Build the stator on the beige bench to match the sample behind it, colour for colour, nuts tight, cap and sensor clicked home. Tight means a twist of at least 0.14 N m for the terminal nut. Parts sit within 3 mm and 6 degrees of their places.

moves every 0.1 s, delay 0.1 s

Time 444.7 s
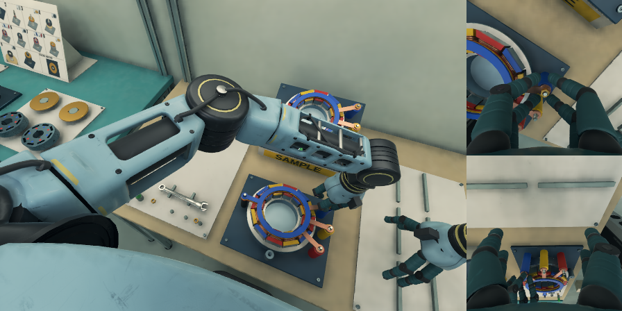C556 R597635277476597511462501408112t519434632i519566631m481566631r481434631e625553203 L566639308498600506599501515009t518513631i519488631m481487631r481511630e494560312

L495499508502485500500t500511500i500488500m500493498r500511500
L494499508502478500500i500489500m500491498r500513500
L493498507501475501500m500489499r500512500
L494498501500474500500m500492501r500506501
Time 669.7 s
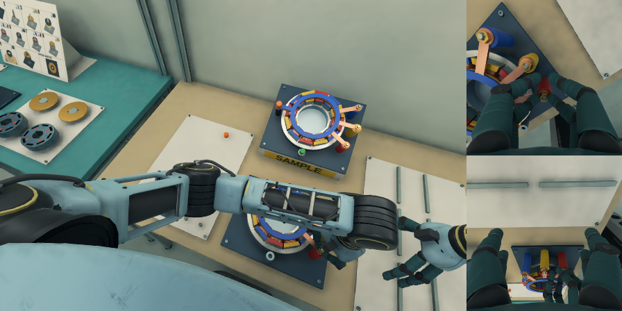C556 R598635276476597511462501408112t519434632i519566631m481566631r481434631e626552202 L561640280506600504541501409008t518512631i519488631m481487632r481514632e484595297

L500500496500527499500m500503499
L500500496500526500500m500503499
L500500495499526500500m500503499r500497499
L499500495499526500500
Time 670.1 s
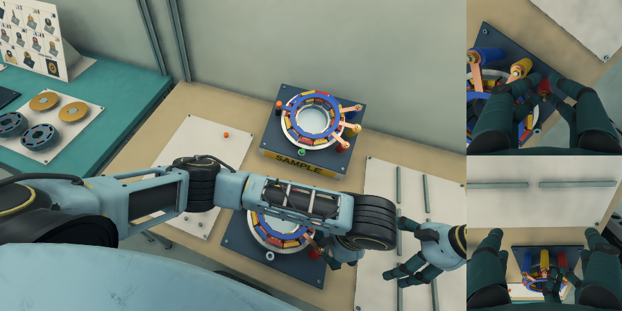C556 R598635276476597511462501408112t519434632i519566631m481566631r481434631e626552202 L562640278508600502514501401008t519512631i519488631m481487631r481514632e484594299

L499500495500527500500m500503499r500496499
L498500495500527500500r500496498
L498501495500527500500
L498501496500527500500e501492507
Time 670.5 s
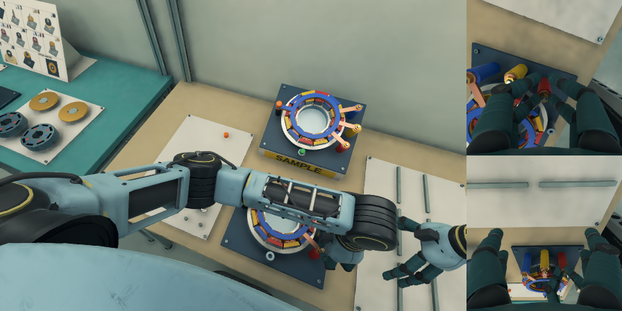C556 R598635276476597511462501408112t519434632i519566631m481566631r481434631e626552202 L562641277508600500485501401008t519512631i519488631m481487631r481513631e484592301

L497501496500526500500
L497501496499526500500r500496499
L496501496499526500500
L496500496500527500500
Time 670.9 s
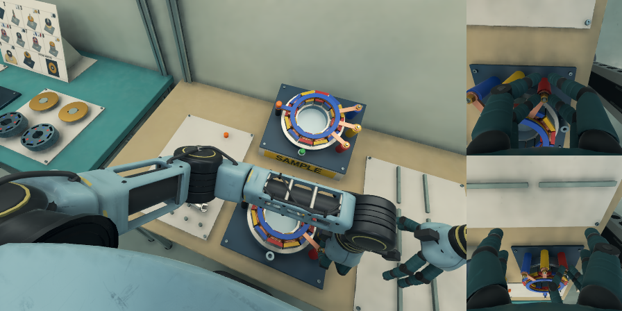C556 R598635276476597511462501408112t519434632i519566631m481566631r481434631e626552202 L561641276507600497457501410008t519512631i519488631m481487631r481513631e484590303

L496500496500527500500
L496500497500527499500r500495498
L496500497500527500500
L496500497500526500500m500504499
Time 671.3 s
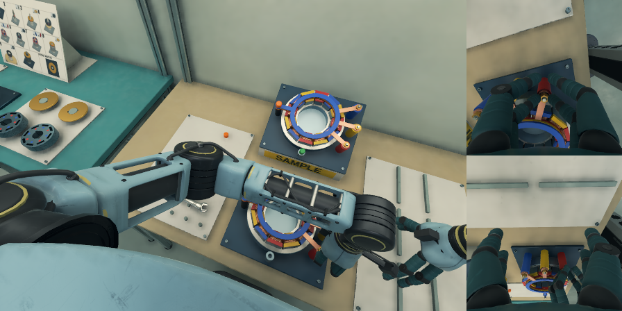C556 R598635276476597511462501408112t519434632i519566631m481566631r481434631e626552202 L561641275507600496436501423008t519512631i519488631m481487631r481513631e485589304

L496500497500526500500
L496500497499526500500
L495500497499527500500
L495500498499527500500
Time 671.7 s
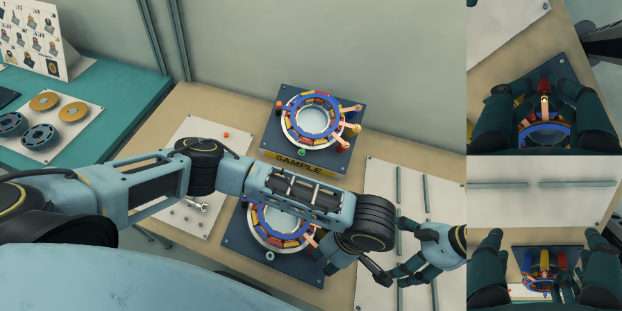C556 R598635276476597511462501408112t519434632i519566631m481566631r481434631e626552202 L560641274505600494417501445008t519512631i519488631m481487631r481513631e485587305

L495500498500527500500r500494498e503491505
L495499499500527500500m500504498
L495499499500527500500
L495499499500526500500
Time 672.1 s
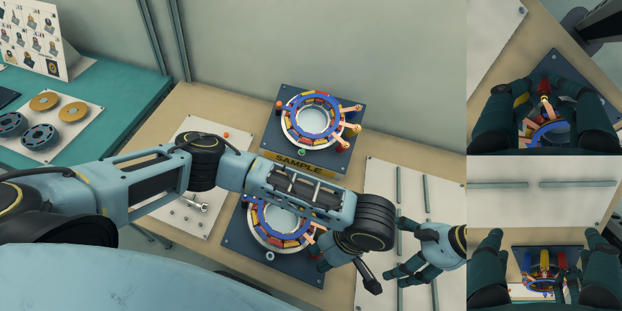C556 R598635276476597511462501408112t519434632i519566631m481566631r481434631e626552202 L558641273503600492403501475008t518512631i519488631m481487631r481513631e486584306

L495499499500526500500
L495498499500526500500
L495498500500527500500
L495498500500527500500r500493498
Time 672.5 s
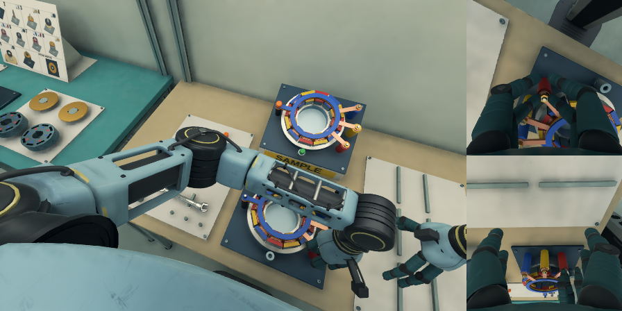C556 R598635276476597511462501408112t519434632i519566631m481566631r481434631e626552202 L557641273500600492400501503008t519512631i519488631m481487631r481513631e486583307

L494499500500527500500
L494499500500527500500m500504499
L494499500500527500500
L495499501500527500500
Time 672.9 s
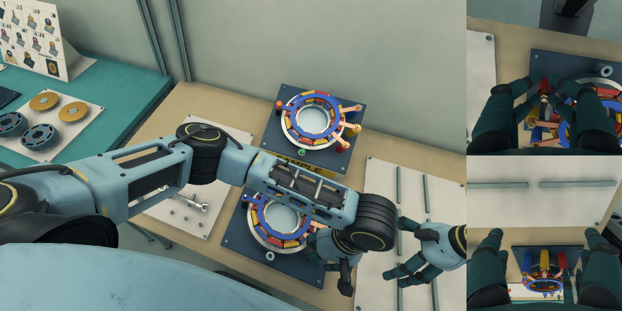C556 R598635276476597511462501408112t519434632i519566631m481566631r481434631e626552202 L555640273498600492405501531008t519512631i519488631m481487631r481513631e487581308

L495500502500526500500
L495500501500526500500
L495500501500526500500m500505499
L496500502500527500500
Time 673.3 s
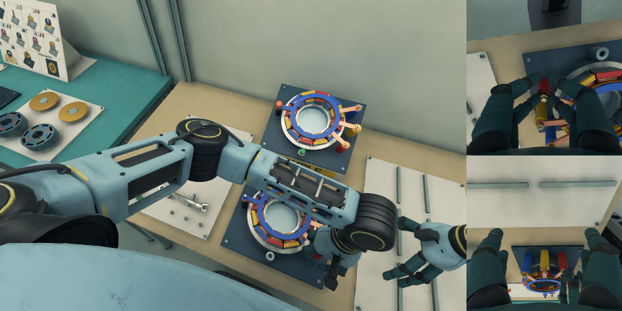C556 R598635276476597511462501408112t519434632i519566631m481566631r481434631e626552201 L554640273496600493418501557008t519512631i519488631m481487631r481512631e487579309

L496500502500527500500
L496500502500527500500
L496500502500527500500
L497500502500527500500e504491502
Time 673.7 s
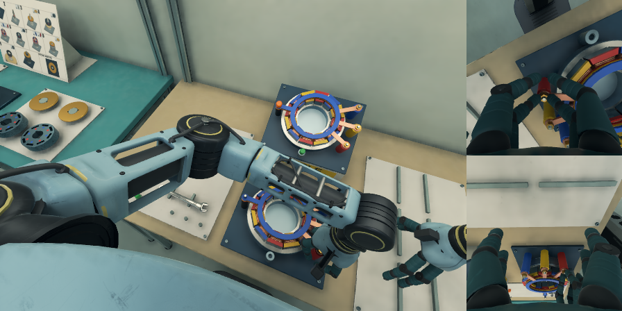C556 R598635276476597511462501408112t519434632i519566631m481566631r481434631e626552201 L553640274494600494438501578008t519512631i519488631m481488631r481512631e487578310

L497499502500527500500
L497499502500526500500m500505498
L497500503500526500500
L497500503500527500500
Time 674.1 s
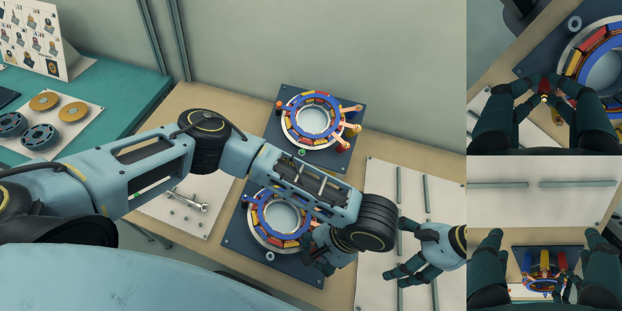C556 R598635276476597511462501408112t519434632i519566631m481566631r481434631e626552201 L552640275493600496462501593008t519512631i519488631m481488631r481512631e488575310

L498500504500527500500r500494497
L498500504500527500500
L498500503500527500500
L499500503500526500500m500504498
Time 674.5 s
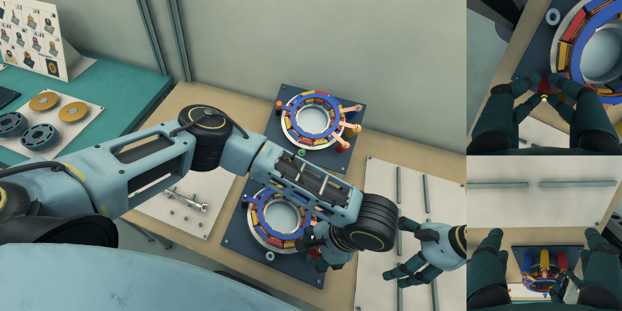C556 R598635276476597511462501408112t519434632i519566631m481566631r481434631e626552201 L552640276492600498491501600008t519512631i519488631m481488631r481512631e489574311

L499500503500526500500
L499500503500526500500
L500501503500527500500
L500501503500527500500m500504499
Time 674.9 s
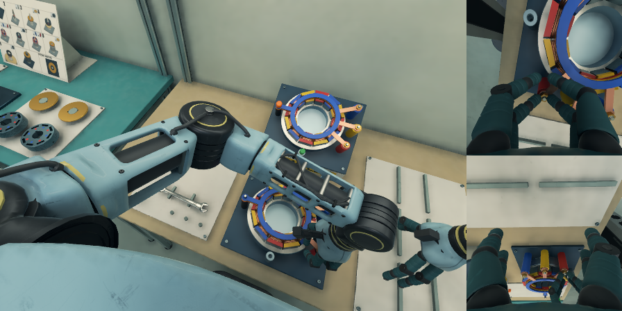C556 R598635276476597511462501408112t519434632i519566631m481566631r481434631e626552201 L552640278492600500519501598008t518512631i519488631m481488631r481512631e489572311

L500501503500527500500r500494498
L500501503500527500500
L501501503501527500500
L501501503501527500500m500504499r500494499
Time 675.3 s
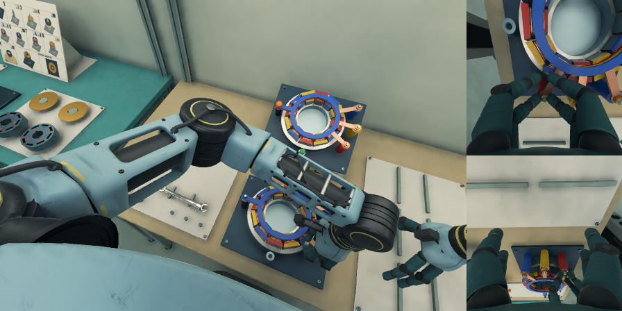C556 R598635276476597511462501408112t519434632i519566631m481566631r481434631e626552201 L552641279492600502543501590008t519512631i519488631m481488631r481512631e490571311

L501500503500527500500
L501500503500526500500m500504499e503492501
L501501503500526500500
L502501503500526500500r500495498
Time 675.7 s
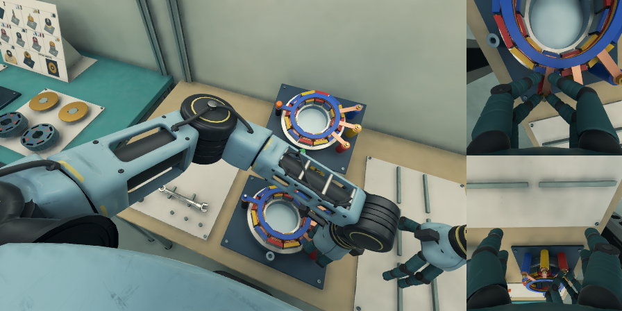C556 R598635276476597511462501408112t519434632i519566631m481566631r481434631e626552201 L553641280493600505570501572008t519512631i519488631m481487631r481512631e491568312

L502501502500527500500
L502501501500526500500
L501500501500522500500
L501500501500517500500
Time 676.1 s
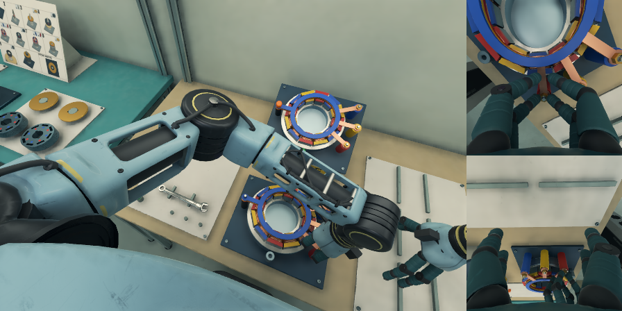C556 R598635276476597511462501408112t519434632i519566631m481566631r481434631e626552201 L554641281495600506587501550008t519512631i519488631m481487631r481512631e491567312

Lm500505498
hold
hold
Lr500496499
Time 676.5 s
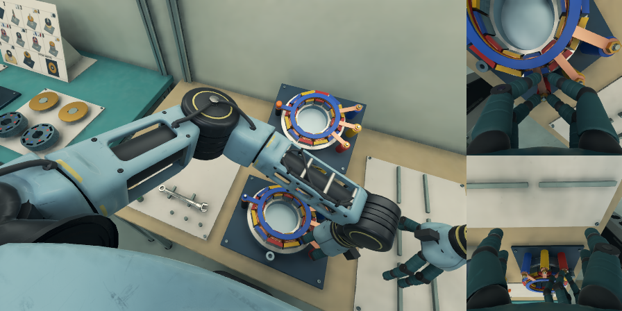C556 R598635276476597511462501408112t519434632i519566631m481566631r481434631e626552201 L555641282496600506591501542008t519512631i519488631m481487631r481512631e491567312

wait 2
L499501499501505499500
L500501500501510499500
L501501500500516500500
L502501500500520500500m500505498
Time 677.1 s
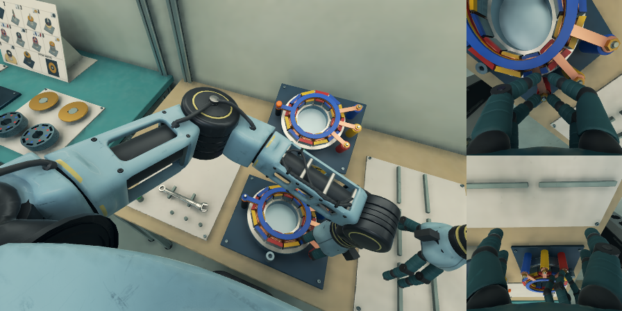C556 R598635276476597511462501408112t519434632i519566631m481566631r481434631e626552201 L555641282496600507593501538008t519512631i519488631m481487631r481512631e491566312

L502500500500523500500
L503500500500525500500
L503500500500526500500
L503500500500525500500
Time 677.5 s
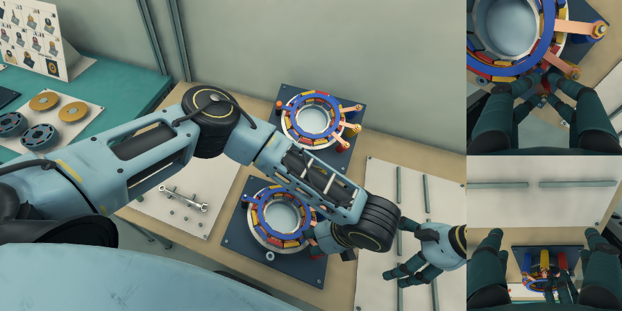C556 R598635276476597511462501408112t519434632i519566631m481566631r481434631e626552201 L556641282498600508599501512008t519512631i519488631m481487631r481512631e492565312

L502500500500521499500m500506499
L501500500500516499500r500496499
hold
hold
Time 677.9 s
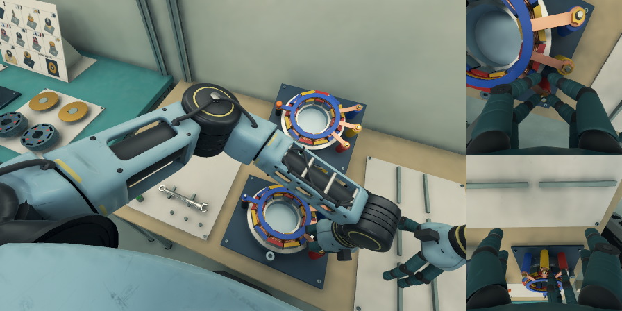C556 R598635276476597511462501408112t519434632i519566631m481566631r481434631e626552201 L557640282500600508599501490008t519512631i519488631m481487631r481512631e492565312

L499500499m500506498
hold
L499500499501500500500r500496498
hold
hold
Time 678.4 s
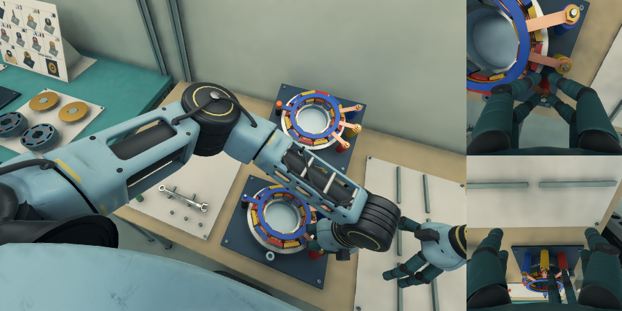C556 R598635276476597511462501408112t519434632i519566631m481566631r481434631e626552201 L557640282500600508599501487008t518512631i519488631m481488632r481512631e492564312

L499499500500497500500t500506500i500494500m500500498r500503499
L498498500500495500500t500507500i500493500m500497498r500505499
L498498500500495500500m500496498r500506499
L498499500500496500500i500496500m500496499r500505500
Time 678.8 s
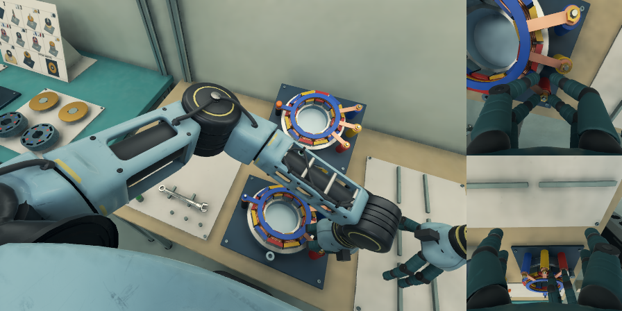C556 R598635276476597511462501408112t519434632i519566631m481566631r481434631e626552201 L557640282500600508600501490018t519518631i519484631m481486630r481515630e492564312

L499499499m500496501r500503501
Lm500497501r500502501
hold
hold
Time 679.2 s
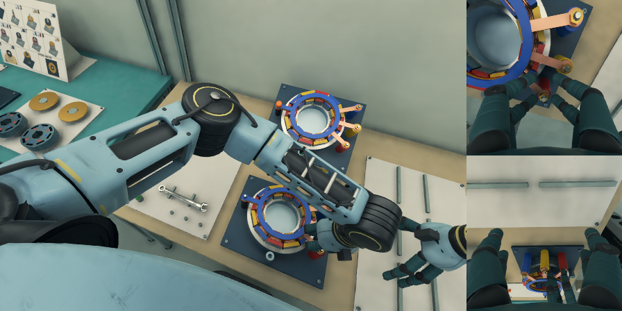C556 R598635276476597511462501408112t519434632i519566631m481566631r481434631e626552201 L557640282500600508600501493022t519519631i519481631m481482630r481519631e492565312

L498499500500496500500
L497498500500492500500
L495497499500484500500e500498500
L494496498500475500500
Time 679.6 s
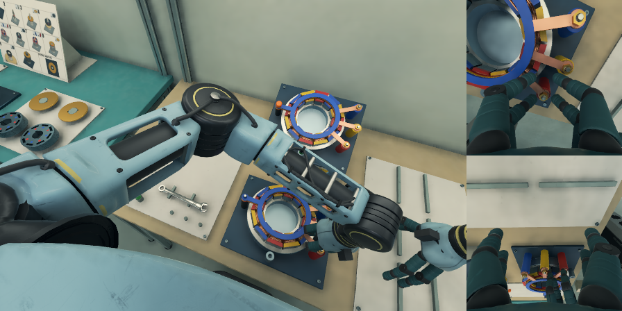C556 R598635276476597511462501408112t519434632i519566631m481566631r481434631e626552201 L557640282499600508600501500022t519519631i519481631m481482630r481519631e491565312

L493497498500465500500
L492499498500457500500
L491500497500448500500
L491500495500442500500
